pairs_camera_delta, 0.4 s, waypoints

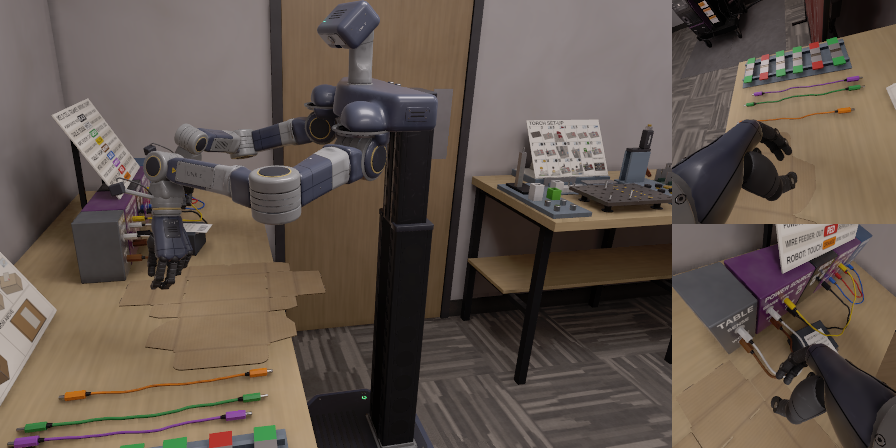R -465 -20 1428, -2 100 -5, -50 4 86, 24, tips 14 27 125, 24 66 125, 7 66 125, -10 40 66, -21 39 60. L -389 115 1072, -39 81 45, -55 -59 59, 24, tips 15 -27 124, 24 -67 125, 6 -66 125, -10 -41 66, -21 -40 59. Base. Camera 667, 2 -94 -35

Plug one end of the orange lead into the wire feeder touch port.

R: position x=+0 y=+0 z=+0 grip=+1 thumb thumb_x=+0 thumb_y=+0 thumb_z=+0 index index_x=+1 index_y=+0 index_z=+0 middle middle_x=+0 middle_y=+0 middle_z=+0 ring ring_x=+0 ring_y=+0 ring_z=+0 little little_x=+0 little_y=+0 little_z=+0 | L: position x=+21 y=+10 z=-8 rotation rx=-2.3 ry=+20.5 rz=+5.7 grip=+1 index index_x=+0 index_y=+0 index_z=+0 middle middle_x=+0 middle_y=+0 middle_z=+0 little little_x=+0 little_y=+0 little_z=+0 | base forward=+0 left=+0 turn_left=+0.0
